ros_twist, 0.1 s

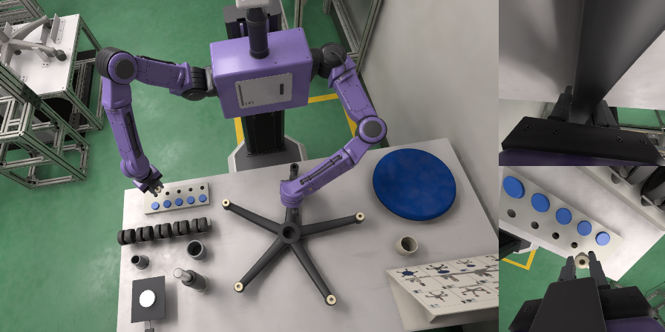R 325 -482 95, 0 0 -100, 65 -76 0, 28. L 368 65 27, -54 15 -83, -25 -97 -1, 36. Base. Camera 862 -68 1211, -45 -3 -89, 13 99 -9

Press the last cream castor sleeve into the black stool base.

right_twist: {linear: {x: 0.022, y: 0.211, z: 0.059}, angular: {x: 0.00, y: 0.00, z: 0.00}}
right_gripper: {position: 0.000}
left_twist: {linear: {x: -0.010, y: -0.208, z: -0.001}, angular: {x: -0.07, y: 0.04, z: 0.94}}
left_gripper: {position: 0.000}
cmd_vel: {linear: {x: 0.000, y: 0.000}, angular: {z: 0.00}}
